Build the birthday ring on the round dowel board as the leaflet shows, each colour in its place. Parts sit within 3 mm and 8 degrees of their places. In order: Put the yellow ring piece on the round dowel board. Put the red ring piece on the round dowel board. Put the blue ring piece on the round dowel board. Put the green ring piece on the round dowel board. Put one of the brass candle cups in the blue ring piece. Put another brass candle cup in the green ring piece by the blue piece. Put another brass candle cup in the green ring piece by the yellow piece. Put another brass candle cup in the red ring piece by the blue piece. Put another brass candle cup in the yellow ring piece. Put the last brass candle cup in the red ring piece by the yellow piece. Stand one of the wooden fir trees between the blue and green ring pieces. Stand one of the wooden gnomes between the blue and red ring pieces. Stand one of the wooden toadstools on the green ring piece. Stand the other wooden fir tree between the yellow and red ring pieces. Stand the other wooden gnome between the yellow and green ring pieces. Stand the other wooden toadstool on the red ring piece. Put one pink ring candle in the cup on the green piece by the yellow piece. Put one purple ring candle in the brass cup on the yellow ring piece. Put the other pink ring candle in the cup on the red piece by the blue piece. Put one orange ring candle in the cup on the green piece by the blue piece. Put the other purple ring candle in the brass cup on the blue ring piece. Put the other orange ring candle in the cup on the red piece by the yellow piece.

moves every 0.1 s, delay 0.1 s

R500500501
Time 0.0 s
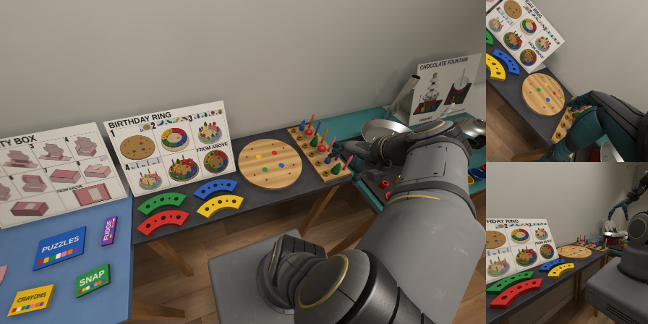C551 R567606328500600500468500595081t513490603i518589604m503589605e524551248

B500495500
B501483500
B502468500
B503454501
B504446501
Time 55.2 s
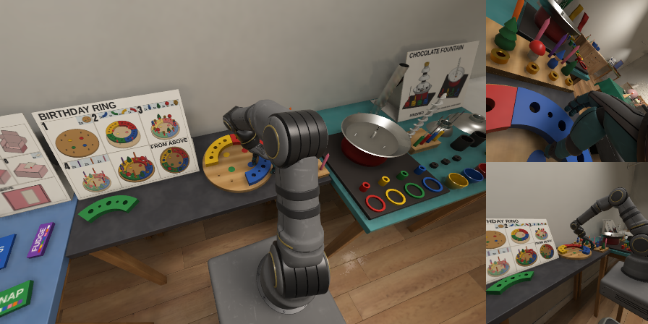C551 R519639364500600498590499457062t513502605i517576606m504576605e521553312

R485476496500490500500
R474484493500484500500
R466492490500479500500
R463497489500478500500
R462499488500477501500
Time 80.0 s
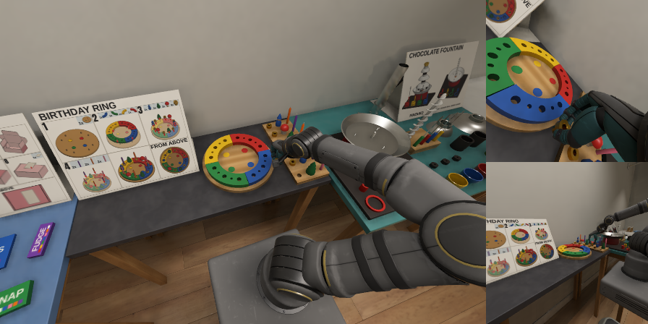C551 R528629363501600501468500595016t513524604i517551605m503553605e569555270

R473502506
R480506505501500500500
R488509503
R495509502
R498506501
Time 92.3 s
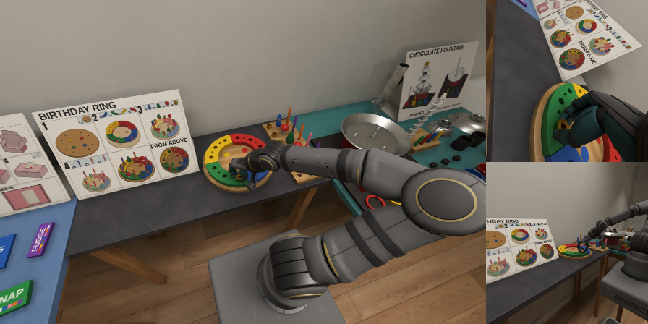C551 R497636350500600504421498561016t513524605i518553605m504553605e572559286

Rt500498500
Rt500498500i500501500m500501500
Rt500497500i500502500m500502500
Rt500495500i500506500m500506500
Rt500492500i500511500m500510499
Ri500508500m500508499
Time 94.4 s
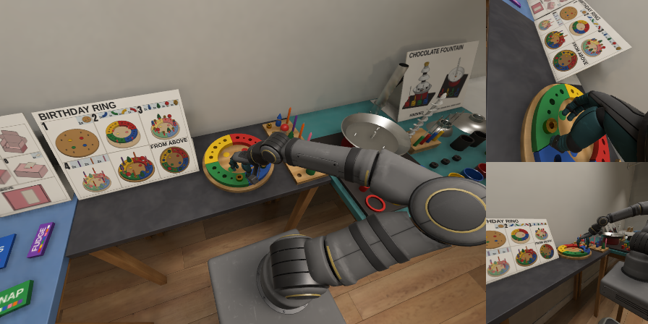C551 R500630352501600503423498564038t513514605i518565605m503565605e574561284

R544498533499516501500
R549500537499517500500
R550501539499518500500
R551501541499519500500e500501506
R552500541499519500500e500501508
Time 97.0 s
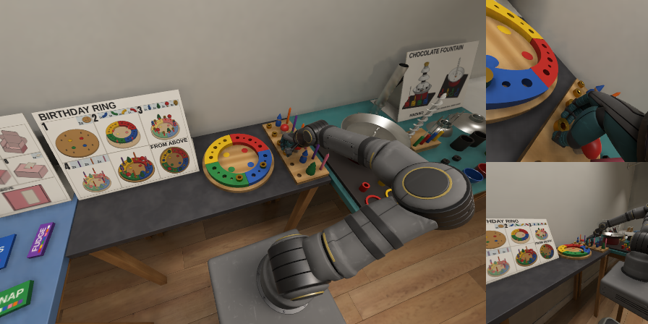C551 R543641385500600500467500594023t513522605i518558605m503557605e576565292

Rt500500499i500496500m500501500
Ri500498501m500501500
Rt500507498i500498499m500498499
Rt501512497i500496498m500495498
Rt500509498i500497498m500496499
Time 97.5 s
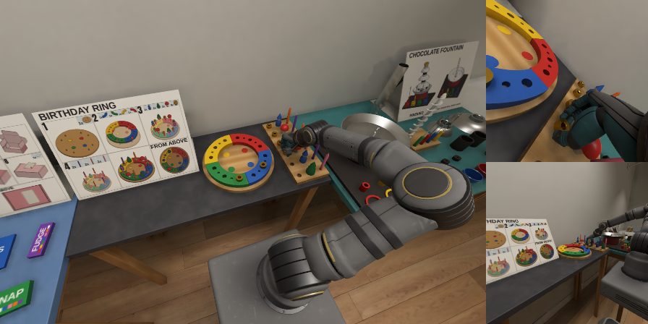C551 R543641385500600500467500594020t513523604i518555606m503556605e576565292

Rt500509498i500496499
Ri500495499m500496499
R499496501
R499492501
R499488501
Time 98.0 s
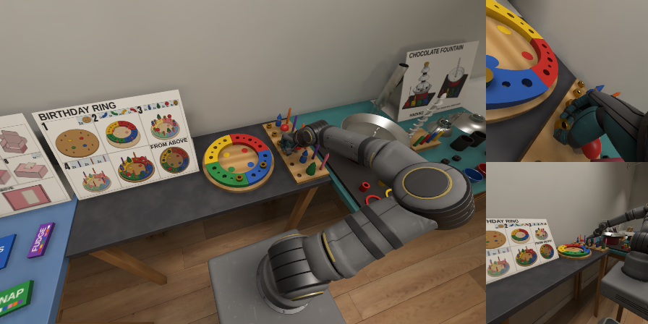C551 R543641385500600500467500594017t513525604i518555605m503555605e576565292

R500486500
R500482500
R499478500t501510497i499495498m501495498
R493475499t501512497i499494498m501494498
R485476497500499500500t501513497i499493498
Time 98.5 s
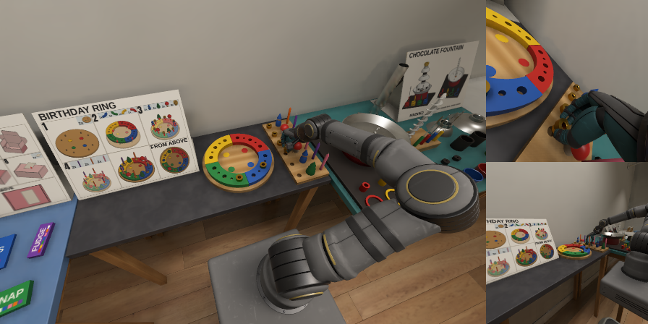C551 R543635385500600500467500594017t513525604i518554605m503555605e576564290

R473483493500498500500t501511497i500494498m500495498e491490496
R462490489500497500500t501508498i500496499e487487498
R452497485500497500500e482484500
R445499482500496500500
R442501481500496500500t500510497i499495498
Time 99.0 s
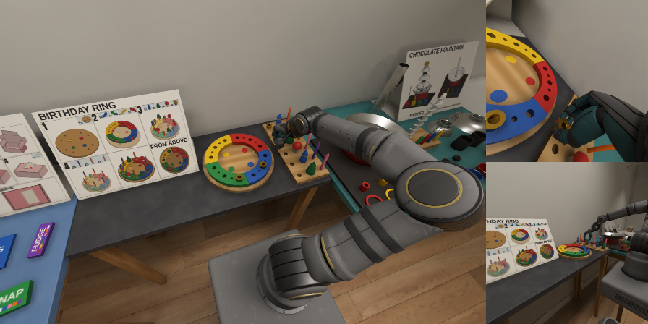C551 R531628381500600500465500594017t514525604i518554605m503555605e571559288

R440501481500496500500t500512496i499494498
R441502481500496500500t500513496i499493498m501494498
R441501481499495500500
R441501480499495501500
R440500481500495501500
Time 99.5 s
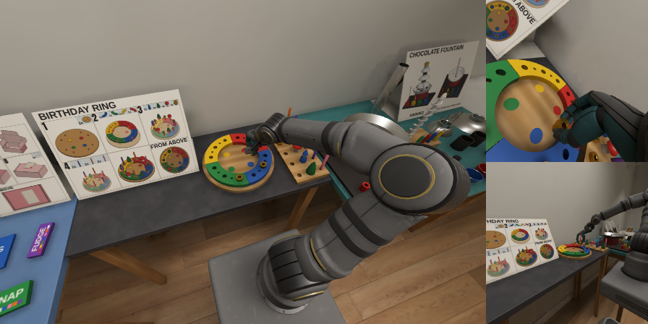C551 R509628374501600501460500592016t513525604i517554605m503555605e557549290

R442499481500496501500e465488504
R446498483500496500500e467490504
R454499485500497500500e472493503
R461500488500497500500
R470503491
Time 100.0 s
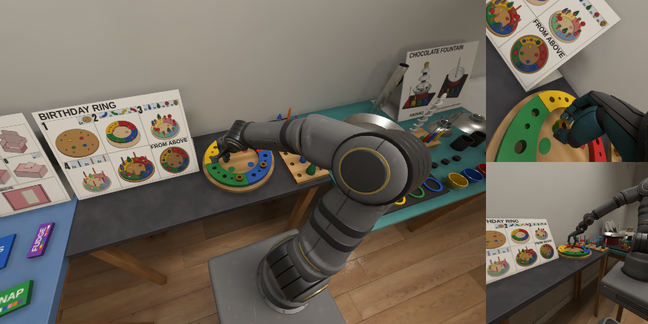C551 R482628365501600500454500589016t513525604i517554605m504555605e543544291

R477506494500498501500t500510497i500494499
R486508496t500508498i500496499m500495498
R494509498
hold
R500504500
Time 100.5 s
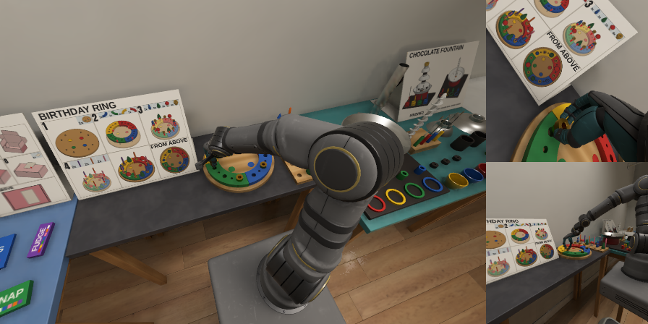C551 R473631362500600500451500587017t513525604i518554605m503555605e535543293

R500501501
hold
hold
R501500499502500497500
R501501499503500495500
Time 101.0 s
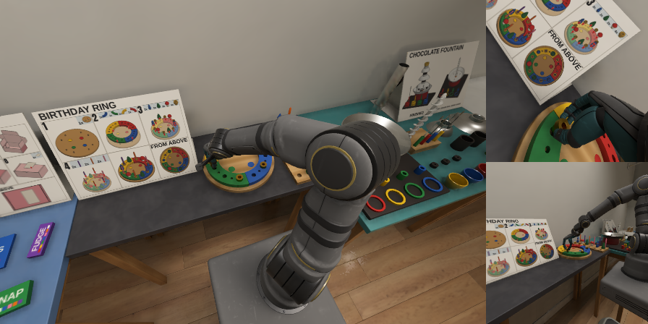C551 R473632362500600500451500587017t513525604i518554605m503555605e535544293

R500502499
R500503500
R501504500
R501505500
R501506500
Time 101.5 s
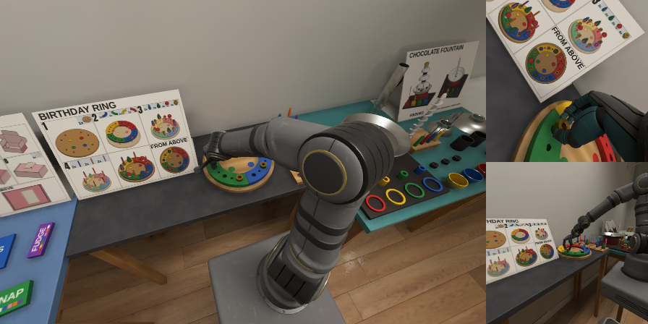C551 R473633362504600503451499587017t513525604i518554605m503555605e532543292

R500507500
R500507500
R500507500
R500505500
hold
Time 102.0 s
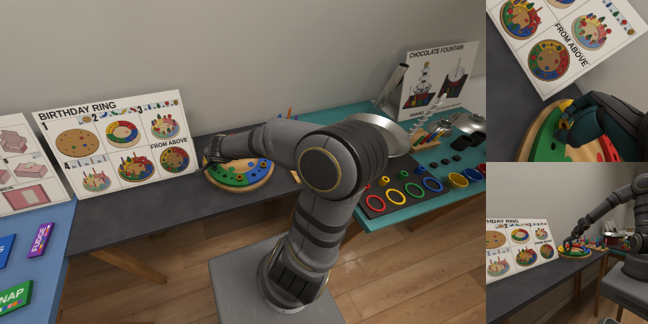C551 R473635362504600503451499587017t513525604i518554605m503555605e531543293

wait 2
Rt500506499i500497500m500497499
Rt500502500i500499500m500499500
Rt500499500i500501500m500501500
Rt500499500m500501500
Rt500498500i500502500m500502500
Rt500498500i500503500m500503500
Rt500494500i500506500m500506500
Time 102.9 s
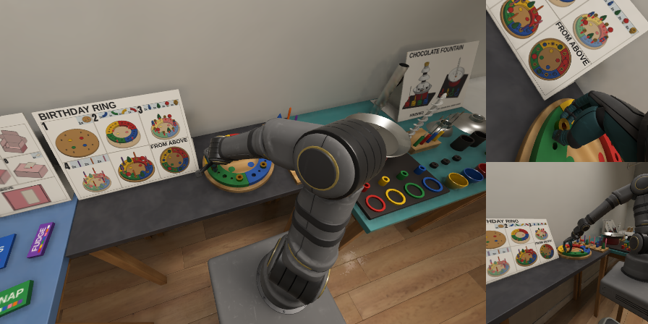C551 R473637362504600503451499587021t513523605i518556605m503557605e531543293

Rt500492500i500507500m500507500
Ri500506500
hold
hold
hold
hold
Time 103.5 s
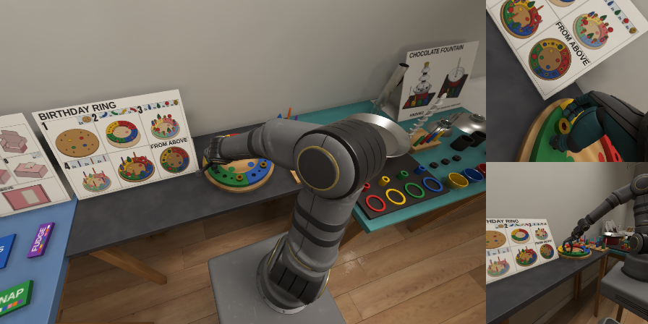C551 R473637362504600503451499587037t513515605i518564605m503564605e531543293

hold
R501495501
R501490501
R504482503
R508479505500501500500
R519483512
R531490519500503501500
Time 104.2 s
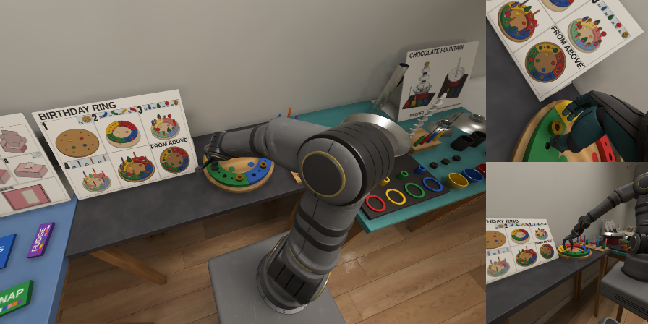C551 R474632362504600503452499588037t513515605i518564605m503564605e532543290

R544495526499503501500
R552497530499504501500
R557499532499504501500
R559500533500505501500e541515511
R560500533499505501500e542518511
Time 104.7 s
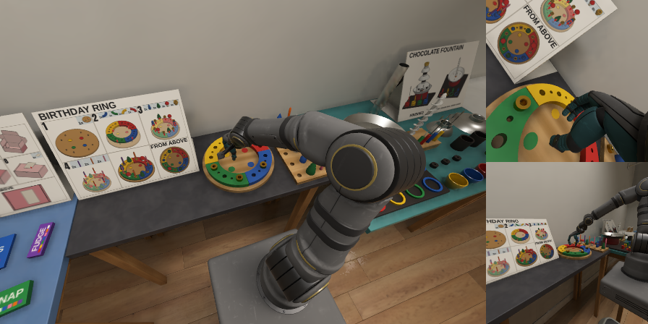C551 R492629373503600502456499590037t513515605i518564605m503564605e543545292

R561500535500505501500e540521511
R560499534499505501500
R558500534499505501500
R556500532499505501500
R553501530500504501500
